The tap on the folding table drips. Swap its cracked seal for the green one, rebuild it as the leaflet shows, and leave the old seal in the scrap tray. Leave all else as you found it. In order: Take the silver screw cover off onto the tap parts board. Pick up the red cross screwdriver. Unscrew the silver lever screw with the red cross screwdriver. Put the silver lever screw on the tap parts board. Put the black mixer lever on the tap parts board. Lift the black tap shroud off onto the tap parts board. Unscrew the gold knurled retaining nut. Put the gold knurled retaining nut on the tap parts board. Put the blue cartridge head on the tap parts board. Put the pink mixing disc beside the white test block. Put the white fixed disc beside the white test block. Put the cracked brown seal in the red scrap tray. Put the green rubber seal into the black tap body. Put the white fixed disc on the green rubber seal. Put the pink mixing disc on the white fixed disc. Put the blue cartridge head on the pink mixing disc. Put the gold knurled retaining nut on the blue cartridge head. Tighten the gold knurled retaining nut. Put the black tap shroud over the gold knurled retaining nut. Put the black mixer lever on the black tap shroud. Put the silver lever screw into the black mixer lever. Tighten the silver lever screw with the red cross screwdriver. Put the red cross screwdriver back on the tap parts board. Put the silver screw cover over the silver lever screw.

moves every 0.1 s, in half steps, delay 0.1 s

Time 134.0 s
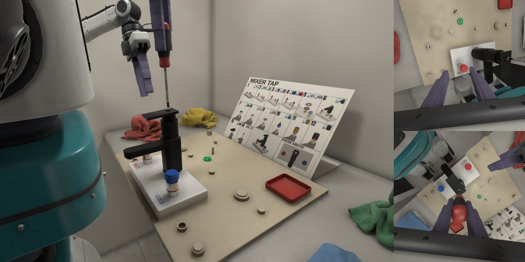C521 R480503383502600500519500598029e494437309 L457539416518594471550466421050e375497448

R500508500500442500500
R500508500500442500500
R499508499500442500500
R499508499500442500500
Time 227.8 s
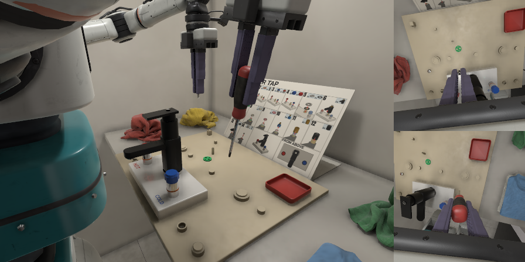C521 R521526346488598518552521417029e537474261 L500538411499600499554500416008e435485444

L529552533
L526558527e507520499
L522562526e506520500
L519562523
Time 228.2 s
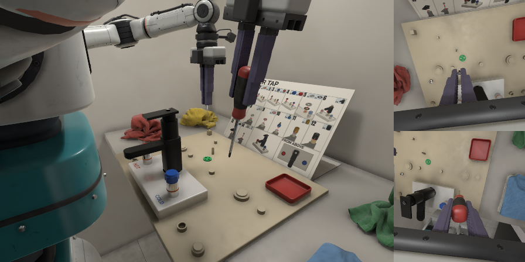C521 R521526346488598518552521417029e537474261 L506550418499600499554500416008e437490443

L518566519
L517568515
L515568513
L511566509
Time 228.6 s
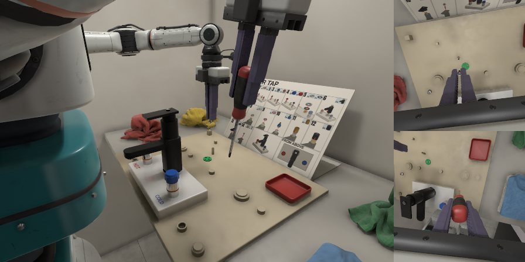C521 R521526346488598518552521417029e537474261 L510565422499600499554500416008e439496443

L507562507
L504558504
L501554501
L501544501
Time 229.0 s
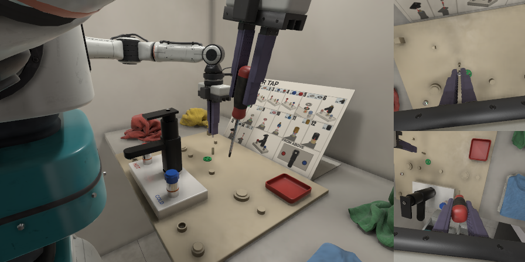C521 R521526346488598518552521417029e537474261 L511578423499600499554500416008e440503442

L503534500
L501524499
L499514499
L499506499
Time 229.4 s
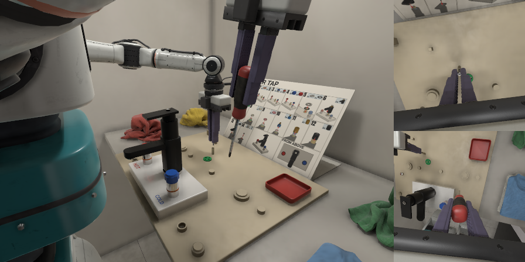C521 R521526346488598518552521417029e537474261 L512585424499600500554500416008e440507442

L499502499
hold
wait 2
L500502503
L500504503
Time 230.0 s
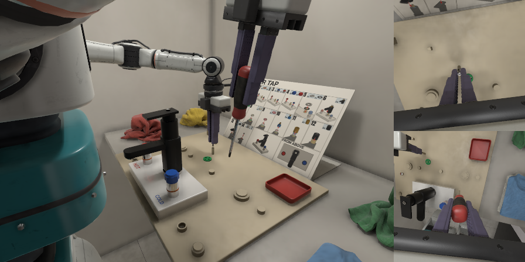C521 R521526346488598518552521417029e537474261 L512586423500600500554500416008e440508442

L499506501
L500506500
L501506499
L501504499
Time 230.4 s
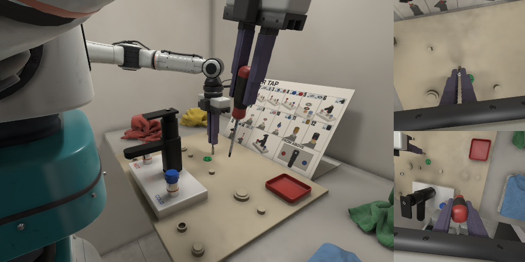C521 R521526346488598518552521417029e537474261 L512587424499600500554500416008e440508442

L500506500
L500506500
L500506500
L500506500
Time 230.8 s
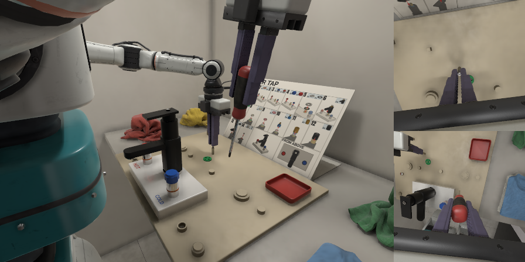C521 R521526346488598518552521417029e537474261 L512588424500600500554500416008e440509441

L500506500
L500506500
L499506499
L499508499
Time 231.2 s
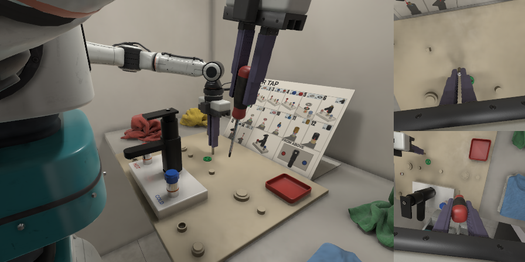C521 R521526346488598518552521417029e537474261 L512590424500600500554500416008e440510441

L500506500
L501506501
hold
hold
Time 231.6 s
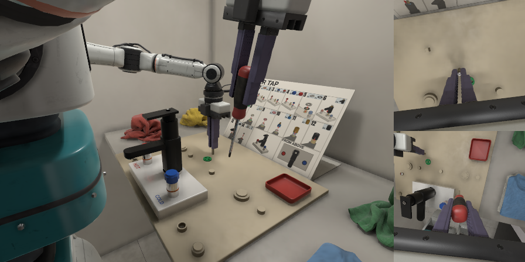C521 R521526346488598518552521417029e537474261 L512591424499600500554500416008e440510441

hold
L500498500500500500515
L500498500500500500514
L500500500
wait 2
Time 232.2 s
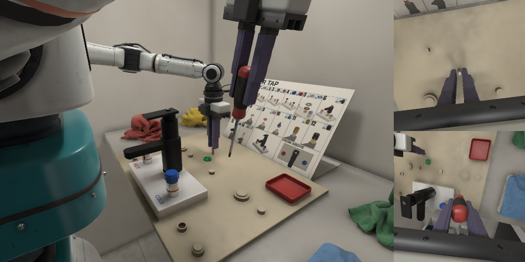C521 R521526346488598518552521417029e537474261 L512591423499600500554500416023e440510441

hold
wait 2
L500494500500500500536
L501486499
L501478499
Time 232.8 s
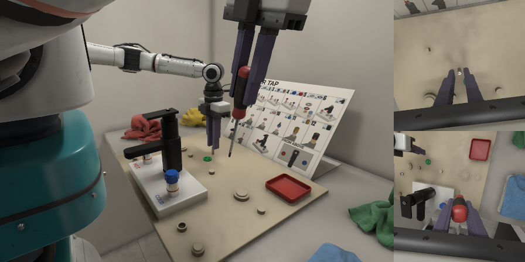C521 R521526346488598518552521417029e537474261 L512590424500600500554500416025e440510441

L501472499
L500462500
L500452500
L499442501
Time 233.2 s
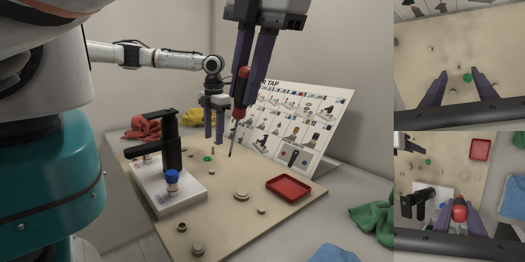C521 R521526346488598518552521417029e537474261 L512583423500600500554500416058e440508442

L497438503
L499434499e500462503
L496434493
L490434487
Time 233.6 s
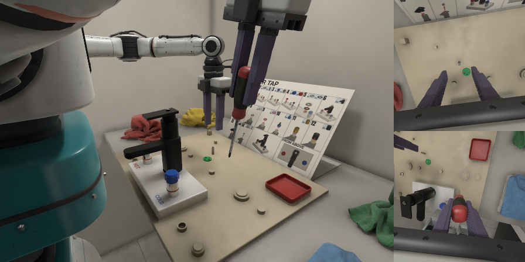C521 R521526346488598518552521417029e537474261 L512569423500600500554500416058e440501442

L488434484
L483436480
L479436475
L478438474
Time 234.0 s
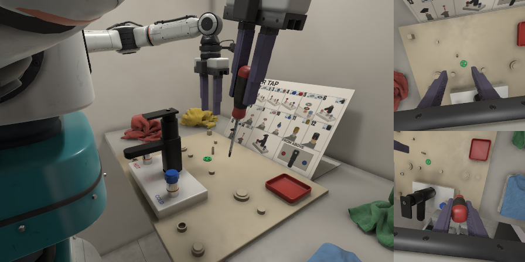C521 R521526346488598518552521417029e537474261 L508554419500600500554500416058e438495443

L475442474
L471444470
L468446464
L466454458e493470498
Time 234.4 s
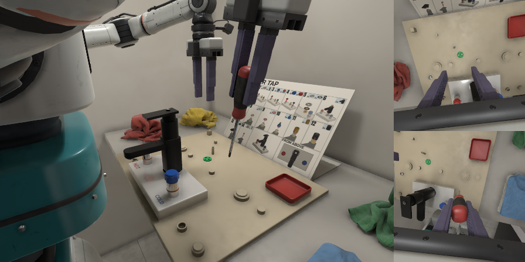C521 R521526346488598518552521417029e537474261 L503541413500600500554500416058e436489443

L463462455e490462498
L463474450e490460496
L463486447e496472496
L460494447
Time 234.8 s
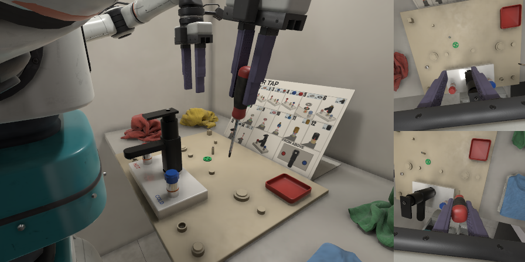C521 R521526346488598518552521417029e537474261 L494534402500600500554500416058e434481443

L460498447
L457500447
L456500448
L460502452
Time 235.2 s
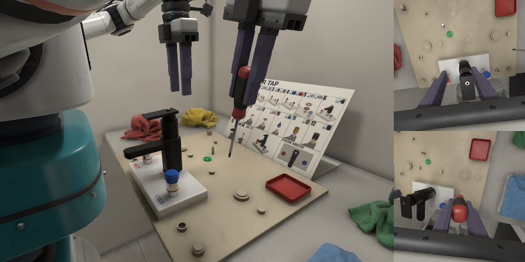C521 R521526346488598518552521417029e537473261 L485533390500600500554500416058e434479443

L467504460
L478512471
L489520483
L496520493
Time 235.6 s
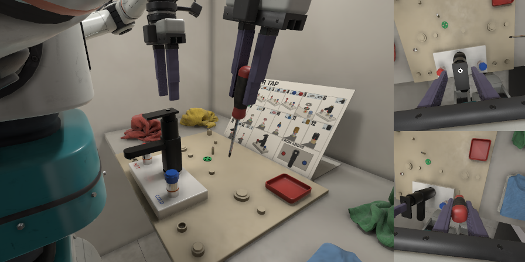C521 R521526346488598518552521417029e537473261 L479535383500600500554500416058e435478442

L499514499
hold
L500502500
hold
